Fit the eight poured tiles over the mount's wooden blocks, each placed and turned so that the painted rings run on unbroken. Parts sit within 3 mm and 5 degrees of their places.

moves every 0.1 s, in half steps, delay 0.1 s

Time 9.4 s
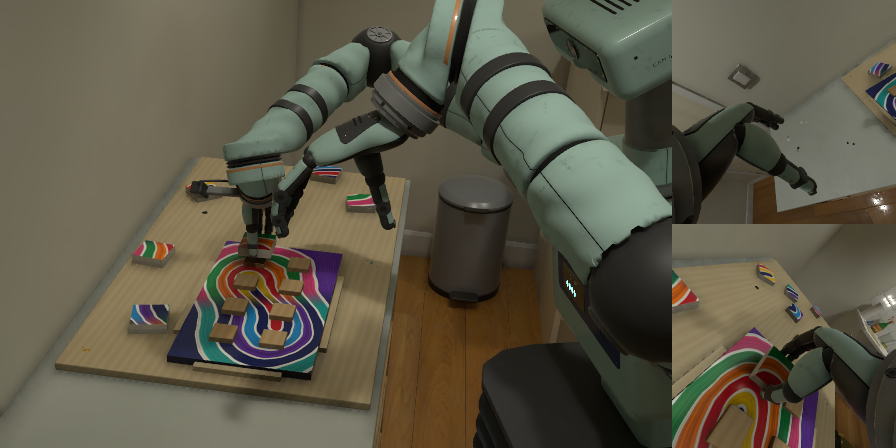C527 R481662547500600500514500599045t513508604i518565605m503566605e524596576 L507593433500600500599500514081t513510603i518411604m503410605e559570370

Ri499485497
Rm500491498
Rt502522496i499486497m500492498
R502498500t502521497i500487498
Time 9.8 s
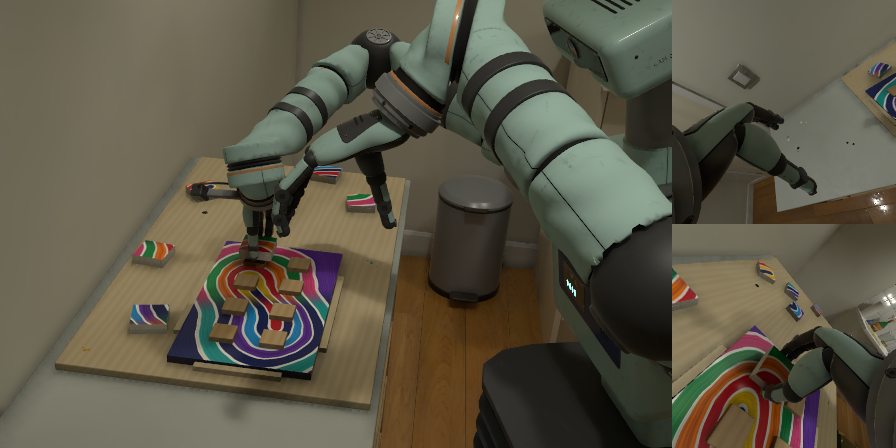C527 R481663547500600500514500599045t513509604i518566605m504566606e524596576 L507593433500600500599500514081t513510603i518411604m503410605e559570370

Rt502520497m500493498
R504498502t501520497i500488498
Ri499488498
Rt501519497
hold
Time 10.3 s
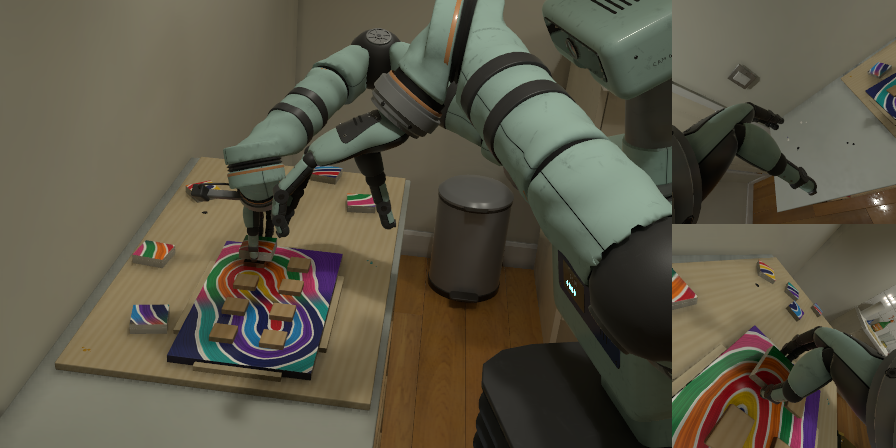C527 R482663547500600500514500599045t513509605i518566605m504566605e524596576 L507593433500600500599500514081t513510603i518411604m503410605e559570370

hold
R500508500t501521497i500487498
R498516502
R498512502t501522497
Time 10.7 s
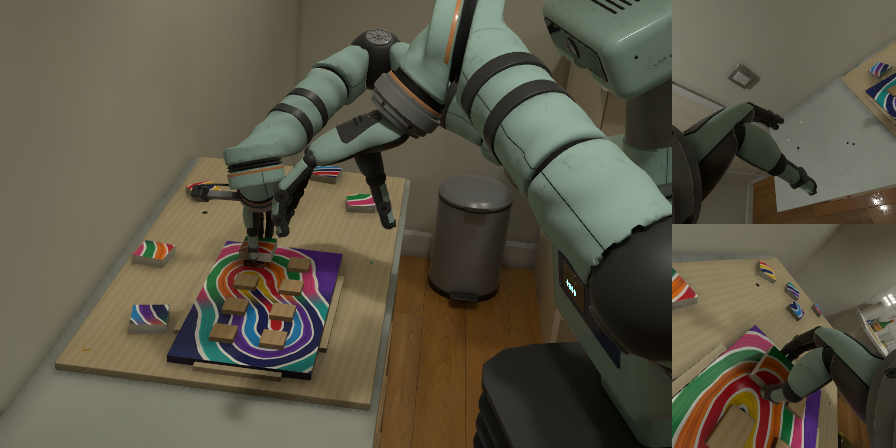C527 R481664547500600500514500599045t513509604i518566605m504566605e524597576 L507593433500600500599500514081t513510603i518411604m503410605e559570370

R500506502
R500502500
R502500496
R506500496
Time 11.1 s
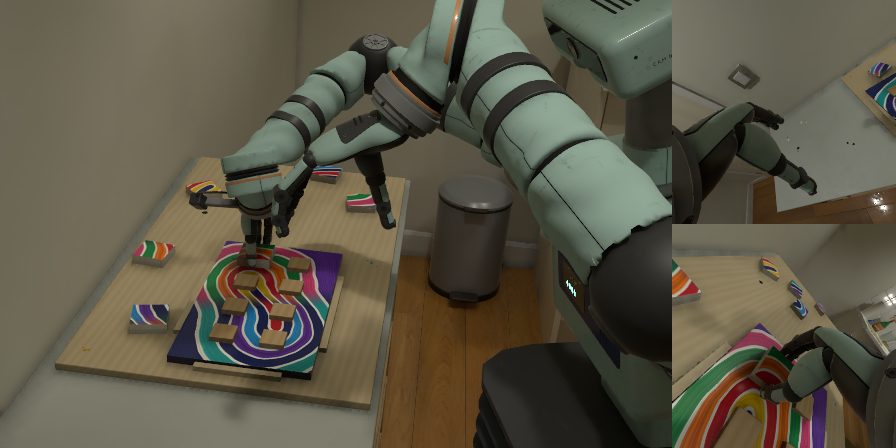C527 R481667547500600500514500599045t513508605i518565605m504566605e523598576 L507593433500600500599500514081t513510603i518411604m503410605e559570370

R508498498
R506498502
R506500504
R504502502
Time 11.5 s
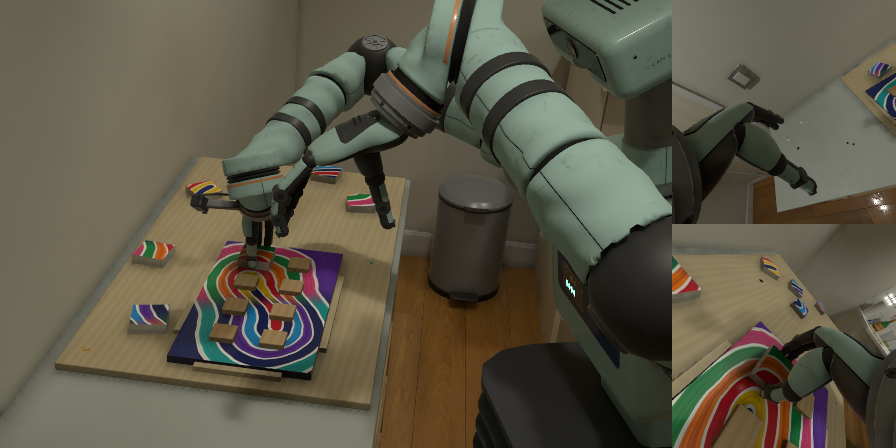C527 R481667547500600500514500599045t514509605i518566605m504566605e523599576 L507593433500600500599500514081t513510603i518411604m503410605e559570370

R502506500
hold
hold
hold
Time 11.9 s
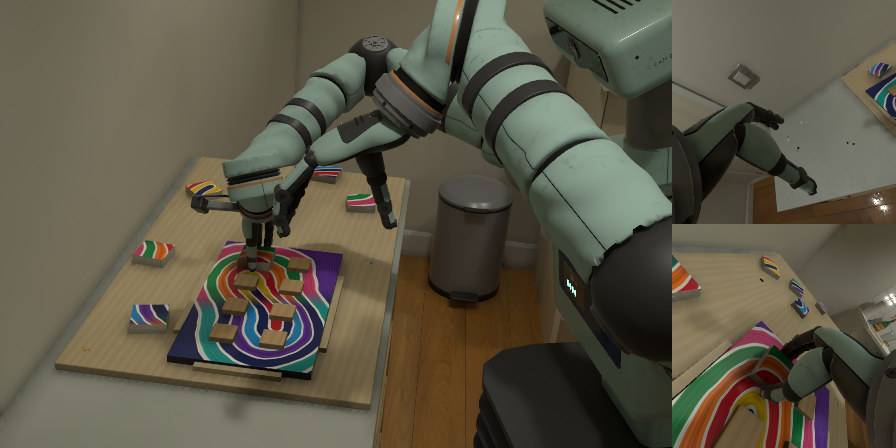C527 R481668547499600500514500599045t514509605i518566605m504566605e523599576 L507593433500600500599500514081t513510603i518411604m503410605e559570369

R504500502t500511499i499493499m500496499
R506496502t501500500i500499500m500499500
R506496504t500499500i500501500m500501500
R504496502t500499500i500502500m500502500
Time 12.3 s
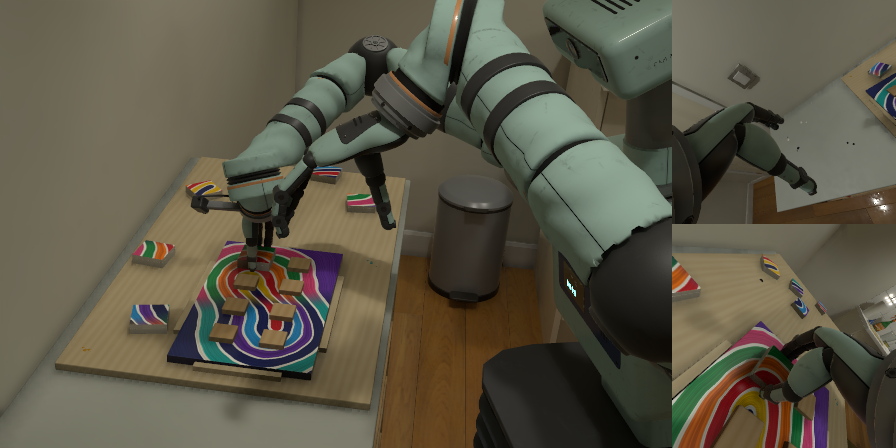C527 R481668547500600500514500599046t514507605i518566605m504566605e523599576 L507593433500600500599500514081t513510603i518411604m503410605e559570370

Rt499499500i500503500m500503500
R502494500t499499500i500504500m500504500
R502492500t499496500i500507500m500506500
R502488500t499497500
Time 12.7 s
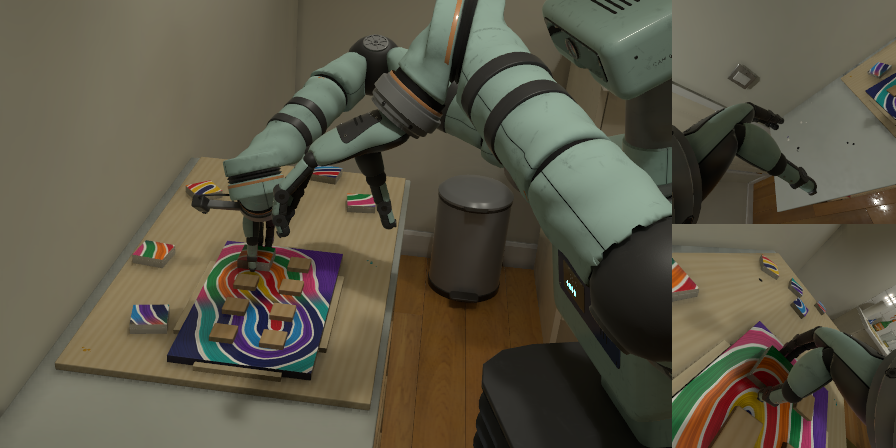C527 R482668547500600500514500599052t514504605i518568605m504569605e523599576 L507593433500600500599500514081t513510603i518411604m503410605e559570370

R502480500t499499500
R502474502t499502500
R506468508
R510464520t500498500i500504500m500505500
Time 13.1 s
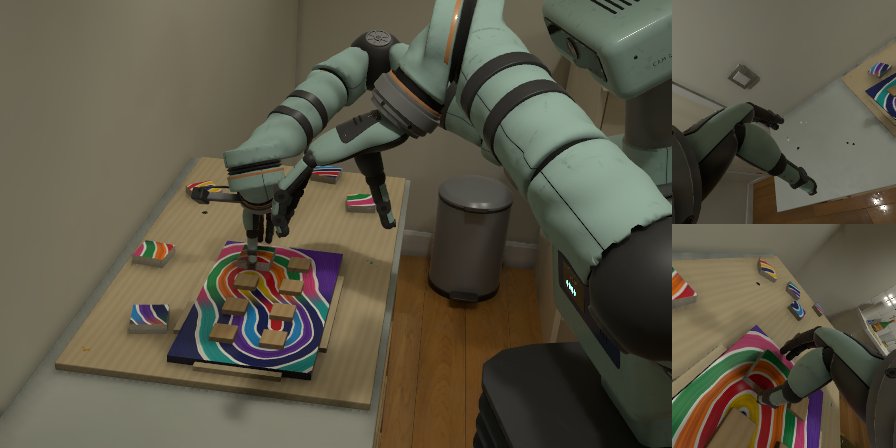C527 R481664548500600500514500599059t513503605i518574605m504573605e524597577 L507593433500600500599500514081t513510603i518411604m503410605e559570370

R519472550500502500500t500496500i500505500m500506500
R525486580500504500500
R528494602500504498500
R530496611500506498500
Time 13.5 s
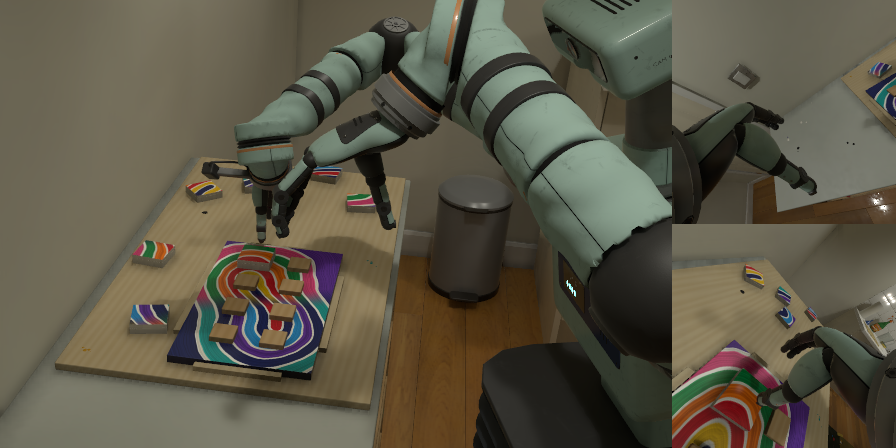C527 R485659558499600499515501599066t513500605i518578606m504579605e532593584 L507593432500600500599500514081t513510603i518411604m503410605e559570370

R534498615502506500500
R536498615502504500500
R536498613500504500500
R536496613502506500500
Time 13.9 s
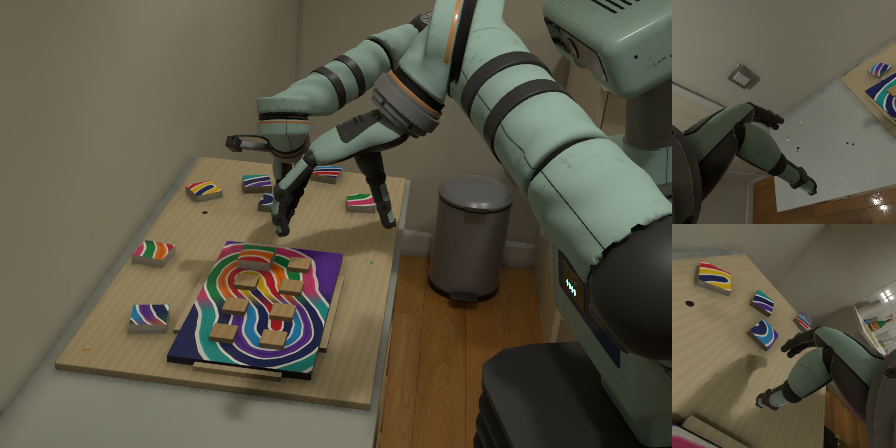C527 R492659584500600499519501598067t513500605i518579606m504579605e549593596 L507593433500600500599500514081t513510603i518411604m503410605e559570369

R538496611502506500500
R540496607502504500500
R540496607502504502500
R538500607502504502500
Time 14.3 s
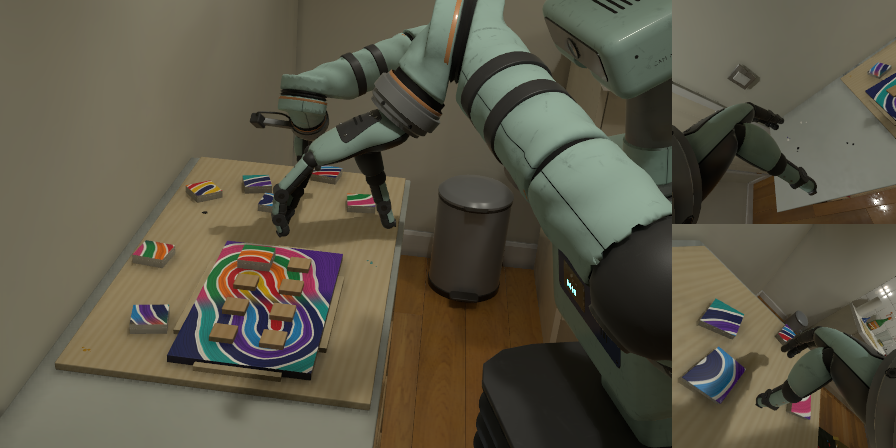C527 R500659610501600499523501597067t513500605i518579606m504579605e564594603 L507593433500600500599500514081t513510603i518411604m503410605e559570370

R534506601502504500500
R526512588502504500500
R517516558
R509516528
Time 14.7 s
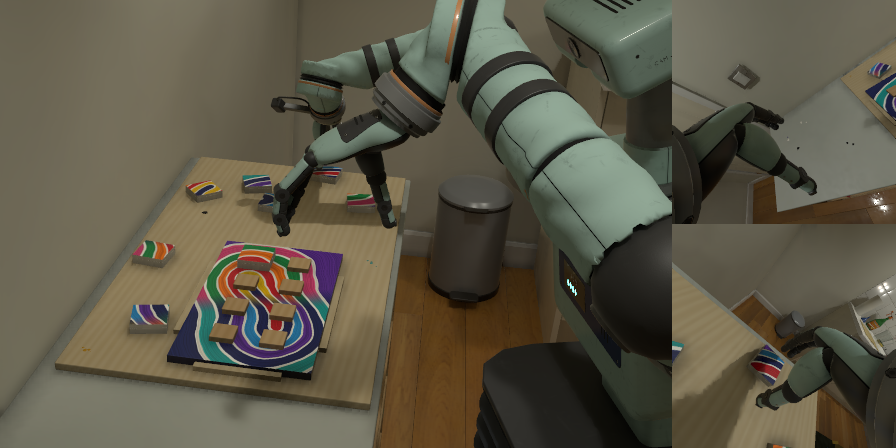C527 R507661632500600499526501597067t513500605i518579606m504579605e572594604 L507593433500600500599500514081t513510603i518411604m503410605e559570369

R502508508
R502500500
R502496498500502500500
R502496498
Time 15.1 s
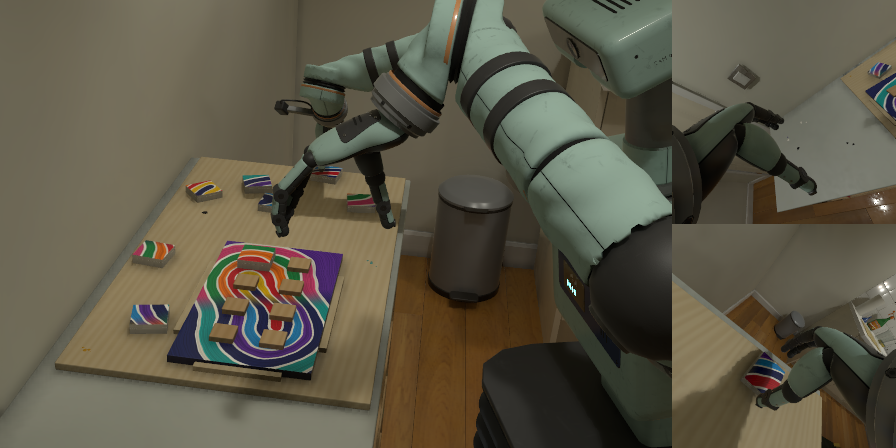C527 R507664636500600500526500597067t513500605i518579605m504579605e571595605 L507593433500600500599500514081t513510603i518411604m503410605e559570369

hold
hold
hold
R502496496
R502494496
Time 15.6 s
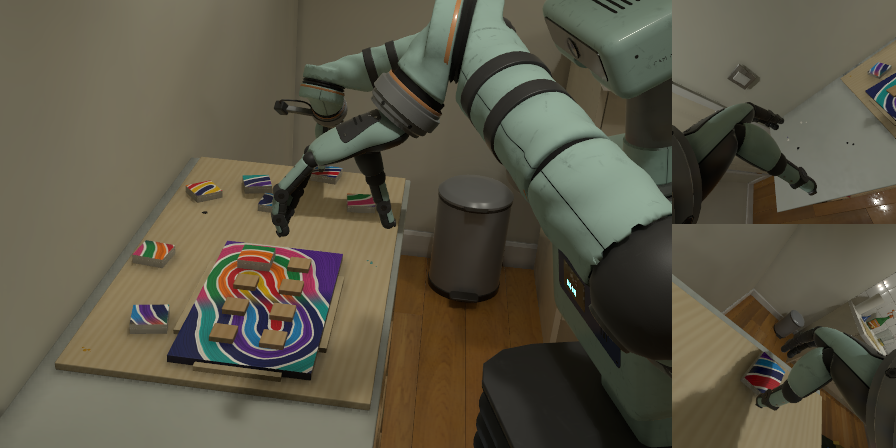C527 R507664636500600499527500596067t513500605i518579606m504579605e571595604 L507593433500600500599500514081t513510603i518411604m503410605e559570369

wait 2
R502496498
hold
R502504498
R502518498502502502500
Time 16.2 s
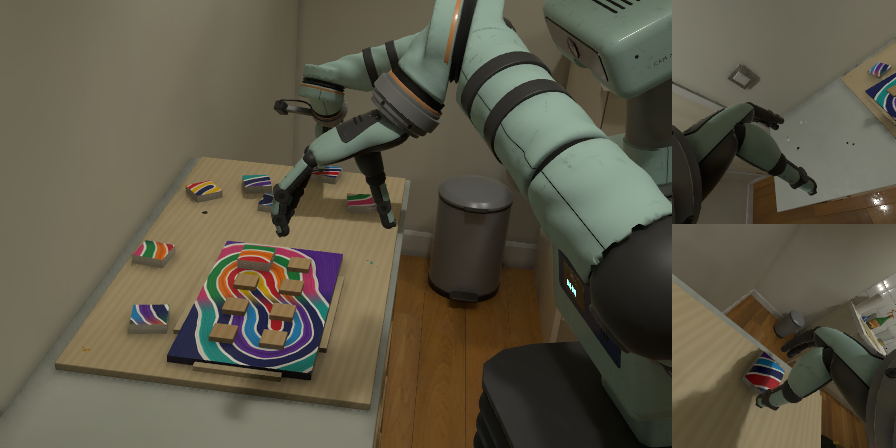C527 R507664636500600499527500596067t513500605i518579606m504579605e571595604 L507593433500600500599500514081t513510603i518411604m503410605e559570369

R504526498
R504524498
R502516498t500505500i500495500m500494500
R502506498t500511500i500489500m500488500
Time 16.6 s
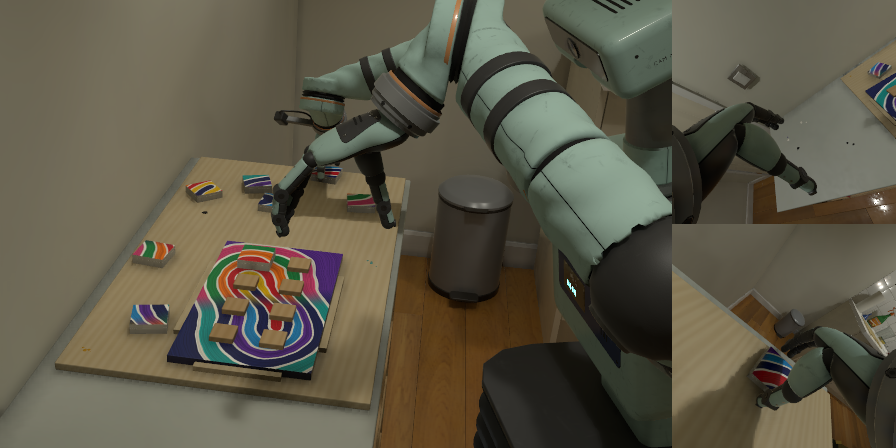C527 R507670636500600500528500596067t513500605i518579606m504579605e569595604 L507593433500600500599500514081t513510603i518411604m503410605e559570369

R502500498t500512500i500489500m500488500
Rt500501500i499500500m499500500
R504496498t500511499i499494499m500497499
Rt502526495i499484497m500492498
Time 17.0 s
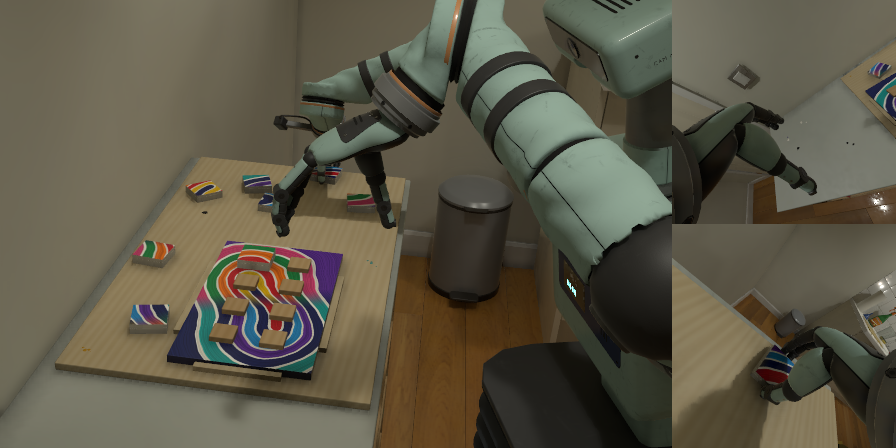C527 R507671636500600500528500596049t513508605i518570606m504569605e569596604 L507593433500600500599500514081t513510603i518411604m503410605e559570369

R502492498t504541487i500472494m500485497
R502484498t504540486i500473493m500485497
R502472498i499472493m500483497
R502460498t503536488i499475494m500485497
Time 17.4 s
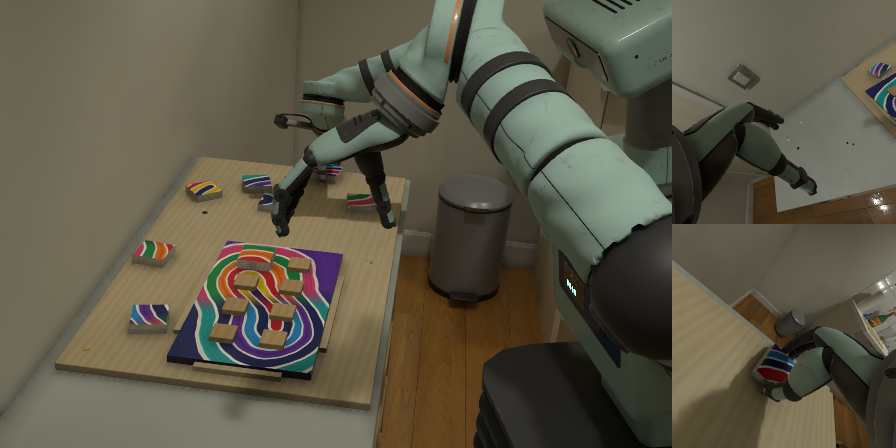C527 R508670636500600500528500596044t513512604i518568605m503569605e569595604 L507593433500600500599500514081t513510603i518411604m503410605e559570369

R502464498t502530492i499479496m500487498
Rt501522495i500484498m501490498
R502494498t500516497i500489499m501493499
R502496498t500512498i500491499m500494499
